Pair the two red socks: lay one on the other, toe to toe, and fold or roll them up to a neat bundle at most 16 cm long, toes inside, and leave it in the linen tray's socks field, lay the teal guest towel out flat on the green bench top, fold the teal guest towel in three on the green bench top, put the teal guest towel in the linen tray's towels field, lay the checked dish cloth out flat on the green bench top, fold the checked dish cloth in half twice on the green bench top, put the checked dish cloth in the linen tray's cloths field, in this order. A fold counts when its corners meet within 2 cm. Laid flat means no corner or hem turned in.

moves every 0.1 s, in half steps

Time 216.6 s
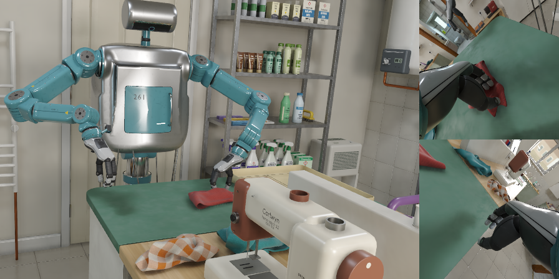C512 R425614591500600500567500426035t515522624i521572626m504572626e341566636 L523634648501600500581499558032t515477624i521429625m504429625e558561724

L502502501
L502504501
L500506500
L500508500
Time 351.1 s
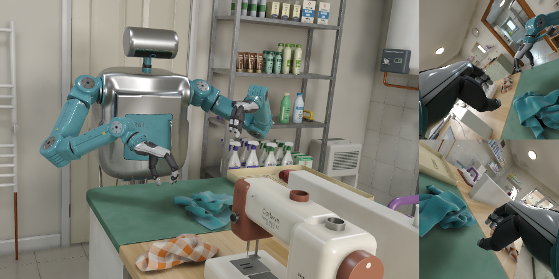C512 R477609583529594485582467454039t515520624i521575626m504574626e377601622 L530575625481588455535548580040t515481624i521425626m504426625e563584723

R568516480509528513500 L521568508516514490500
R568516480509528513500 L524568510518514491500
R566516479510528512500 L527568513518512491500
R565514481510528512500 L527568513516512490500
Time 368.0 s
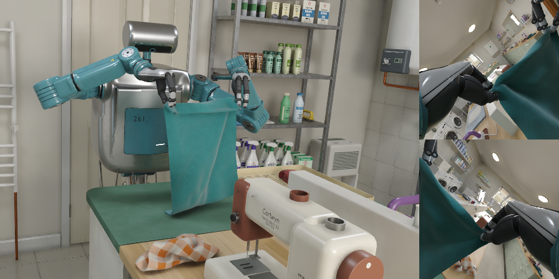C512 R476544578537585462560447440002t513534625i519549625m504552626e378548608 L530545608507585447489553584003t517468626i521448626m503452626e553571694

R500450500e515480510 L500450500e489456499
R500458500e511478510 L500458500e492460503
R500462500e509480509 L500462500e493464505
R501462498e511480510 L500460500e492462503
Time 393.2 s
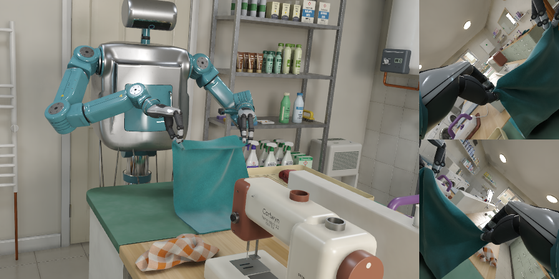C512 R482578595538586466564449442002t513534625i519549625m504552626e379572627 L538580621506586449492551586003t518468626i521449626m503452626e546579732

R480550541505492504500 L478542540508504502500
R481550540504492506500 L478542540508504502500
R482550542505492507500 L480544541508506502500
R483546543506492505500 L483544539508504502500
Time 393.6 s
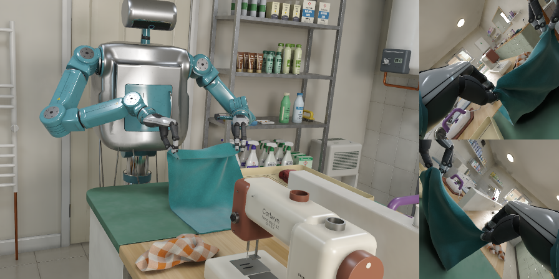C512 R478589604536589471569454445002t514534625i519549625m504551626e373577631 L533590630503589454495546589003t518468626i521449626m503452626e545579742

R489528528 L490530524506502501500
hold
hold
hold
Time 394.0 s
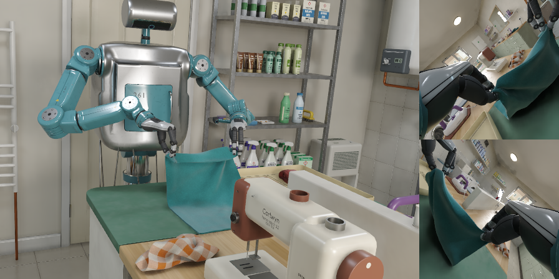C512 R477592608536590473571456445002t514534625i519549625m504551626e371578633 L532593633502590456496544590003t518468626i521449626m503452626e545579745

hold
hold
R500500500
hold
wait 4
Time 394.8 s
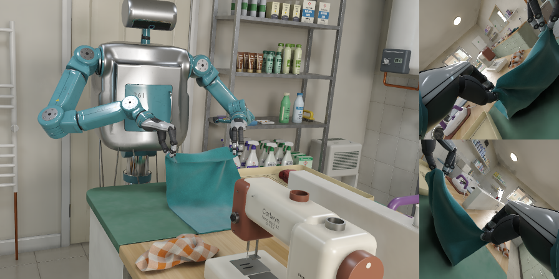C512 R477592608535590473571456445002t514534625i519549625m504551626e371578633 L532593633502590456496544590003t518468626i521449626m503452626e545579745

R490518515503496504500e487496498 L494518513504504500500
R480534528505494509500 L486534524507506499500
R476538535505492509500 L483540530509506500500
R478536536505492509500 L485540531511506501500
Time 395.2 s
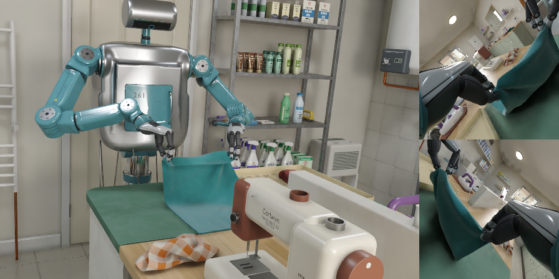C512 R474598613532592477575460447002t514534625i519549625m504551626e368578634 L530599637501592460499540592003t518468626i521449626m503452626e545579748

R477538533505492509500 L485540531511506501500
R475538532505492507500 L485538531509506500500
R479536534507492508500 L485538531509506500500
R482534533506494510500 L484536528511506501500
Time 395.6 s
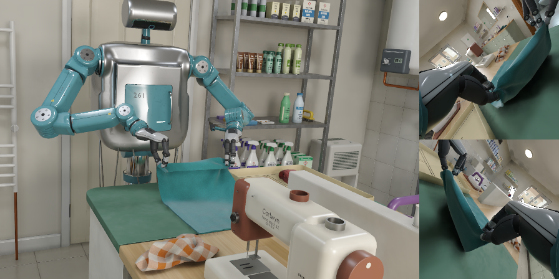C512 R469606621528594483580467450002t514533625i519549625m504551625e363579636 L527608644500594467503533594003t518468626i521449626m503452626e545578753

R482536533505494509500 L485534526511506501500
R482536533505492509500 L484534528509506500500
R484536532505492507500 L483534530509506500500
R485536531504494506500 L485534531509504500500
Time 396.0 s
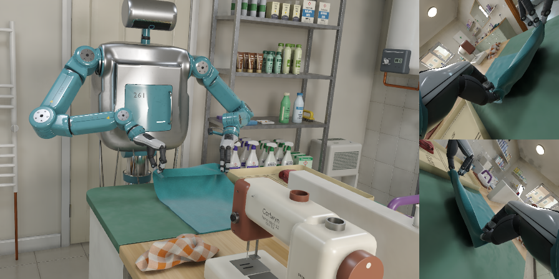C512 R465614628523596487584474453001t514533626i519549625m504551625e360581639 L523615651498596473507527596002t518469626i521450626m503453626e544577757

R485536531504494506500 L486534529507504499500
R484534532504494506500 L487534527507504499500
R484532532503494508500 L488532525507504499500
R486532533503494508500e493502505 L489530523507506499500
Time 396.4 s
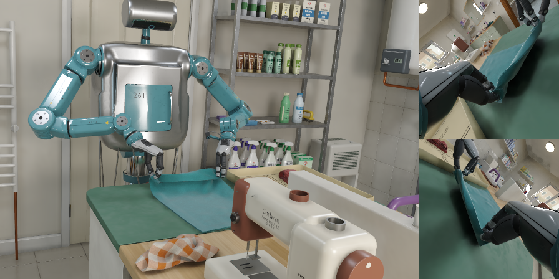C512 R462621635519598491587479456001t514533626i519549625m504550625e358582642 L520622657498598478510522597002t518469626i521450626m503453626e543577760

R486526529504494506500 L489528523509506500500
R485522526504494506500 L489522523509504500500
R486520524 L489518523506504501500
R487518522503496504500 L490516524504504500500
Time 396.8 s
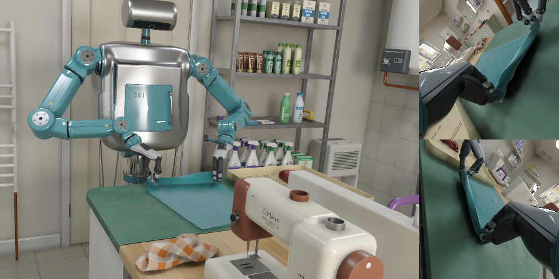C512 R459627641515599493590483459001t514533626i519549625m504550625e357583643 L518628662498599483513517598002t519469626i521450626m503453626e543576762

R488516521501496503500 L492514521503504499500
R489514519500496504500 L494510517503504499500
R489510517 L494508517
R490506515501498503500 L492506516503502499500
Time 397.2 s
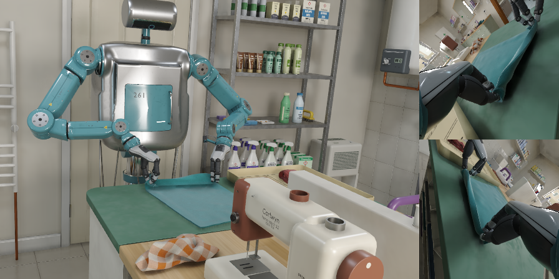C512 R457629645514599494591485461001t514533626i519549625m504550625e356583645 L516630666497599485516515598002t519469626i521450626m503453626e543575765

R494502508501498503500 L496504509503502499500
hold
hold
R505502504500502500500 L512500499
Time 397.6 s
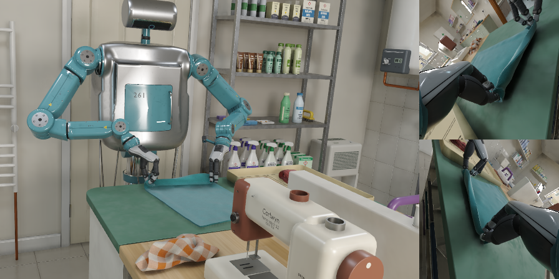C512 R456630647512599495592487462001t514533626i519549625m504550625e355584645 L515631667498599486517514598002t519469626i521450626m503453626e543574765

R509504513500504500500 L519502498
R512504517500504500500 L521502499501502498500
R512504517500504500500 L521502499
R513504515500506500500 L521500499500502500500
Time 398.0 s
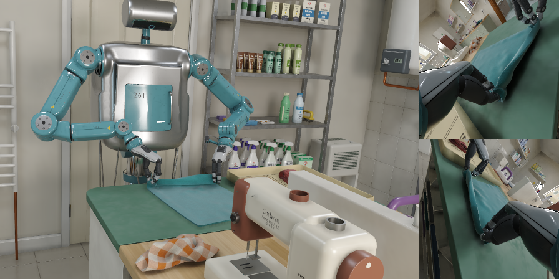C512 R458631650513599495590486460001t514533626i519549625m504550625e358587648 L519631667498599487518514598002t519469626i521450626m503453626e545572765

R514504516 L522500500
R512504517500504500500 L522502500500502500500
R512504517500506500500 L520502501
R512504517 L518502500
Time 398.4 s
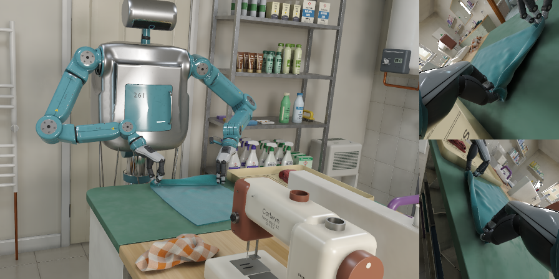C512 R461631654513599495589486456001t514533626i519549625m504550625e361590652 L522632667497599487519514597002t519469626i521450626m503453626e548569764

R513504515500504500500 L519502498501502498500
R507502508 L514502498
hold
hold
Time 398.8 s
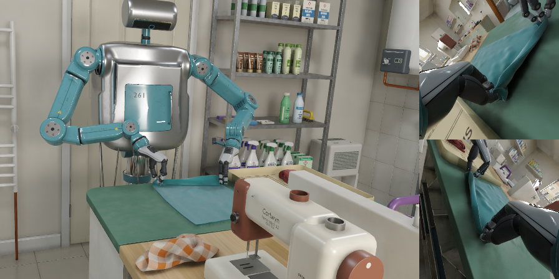C512 R463632656513599494588486454001t514533626i519549625m504550625e364592654 L525632667498599487520513597002t519469626i521450626m503453626e549568764

hold
R497502501499502502500t502519494i501489496m500498499 L501498503500498500500t498479493i499510496m501503498
R496504505t501507497i502503500m500508500 L500498504t497491497i500497500m501492500
R495502506t501493499i502518501m500515501 L500500504500496500500t496505498i500483500m500480500
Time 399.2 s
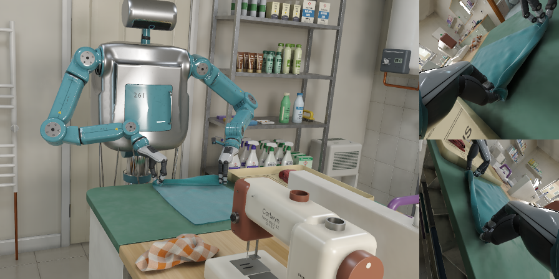C512 R463632657512599494588486454004t515533625i521552626m504553625e364592654 L525632668498599487519513597006t518469626i522449626m504449626e549568765

R494500504500502500500t500488499i500521501m500518501 L498500504t496509498i500478500m501478500
R496500505t500485499i500520499m500514500 L497500505500496500500t497512499i499479498m501482499
R496500505500502500500t500492500i500512499m500510500 L497498505t499508500i500488499m500490500
R497498505i500504499 L497498505498498499500t500503500i500496500m500496500
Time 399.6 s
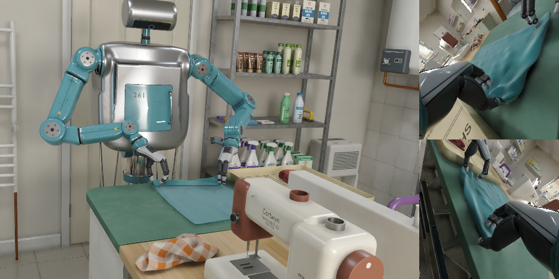C512 R461632658512599494587486452036t515521624i521573626m504571625e363592655 L524632669498599487516514598037t515479624i521426625m504428625e548568766

R497498505 L497500505500496500500i500501500
R497500505500502500500 L497502505
R496502505e501500498 L498500504500496500500
R496500505500502500500 L498500504
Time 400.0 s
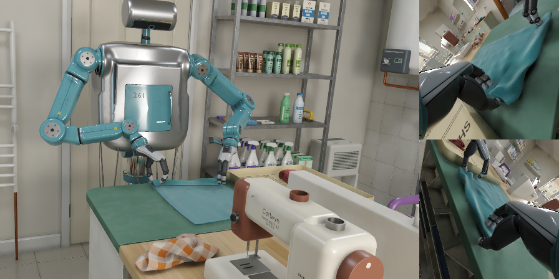C512 R461632659512599494586486452036t515521625i521572625m504572625e362592656 L524632670499599486514514598037t515479624i521428625m504427625e547569768

R496500505 L496500505500498500500
R496500503
hold
hold
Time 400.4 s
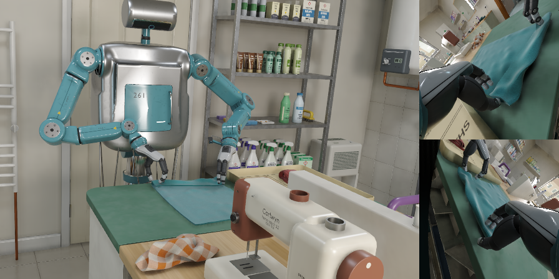C512 R460632659512599493586486451036t515521625i521572625m504572625e362592656 L523632671499599486513514598037t515479624i521428625m504427625e546569768

hold
hold
hold
R508500479502488505500 L498500486504500500500
R516498459502478510500 L493502472509502500500
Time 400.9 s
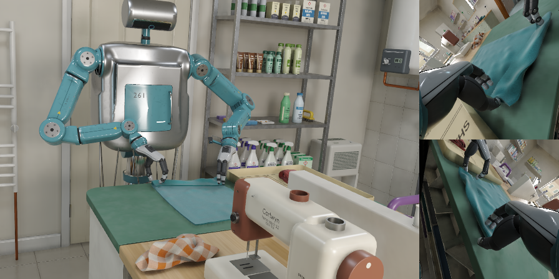C512 R461632658511599494588488454036t515521625i521572625m504572625e363592654 L523632670499599488513513598037t515479624i521428625m504427625e546570767

R517496451503474512500 L493502468512502499500
R514496458504472511500 L493502474512502499500
R510496469504472511500 L491500482512502499500
R507498477504472511500 L493500488512502499500
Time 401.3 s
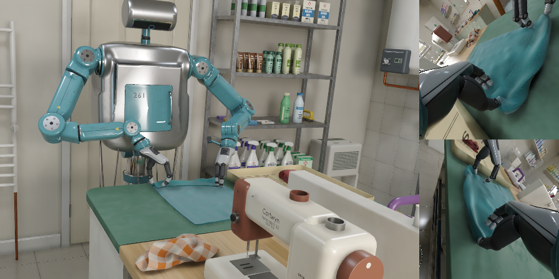C512 R463632649503600498596497473036t515521625i521572625m504572625e367585642 L521632664499600496515504599037t515479624i521428625m504427625e546575759

R506498483504472511500 L494498490512502499500
R503498490504474511500 L496498494510502498500
R498504499504484506500 L495502502
R495510506 L494508508
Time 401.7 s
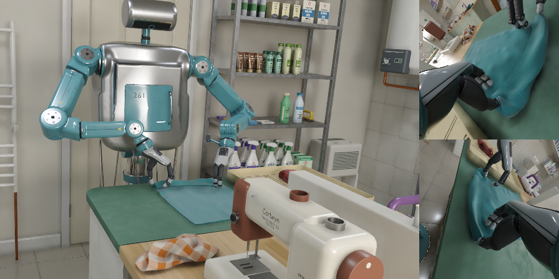C512 R464632647496600500599504490036t515521625i521572625m504572625e370580635 L520632664501600503516497599037t515479624i521428625m504427625e546576755

R492512516 L493510514
R490510520500500500500 L490510520
R490506520 L489504523
R491502518 L488502525
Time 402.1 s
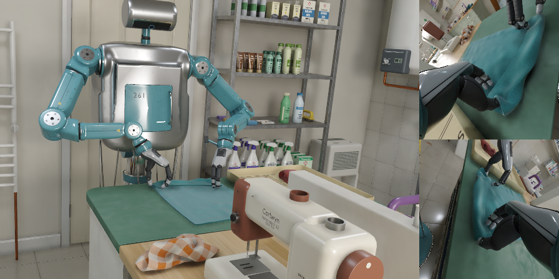C512 R462634651496600500599504490036t515521625i521572625m504572625e368582637 L518634667500600503516497599037t515479624i521428625m504427625e545576758

R491500518 L484500528
R491500518 L481500531502500501500m500501500
R489500519e495500502 L479500534
R489500519 L478500536
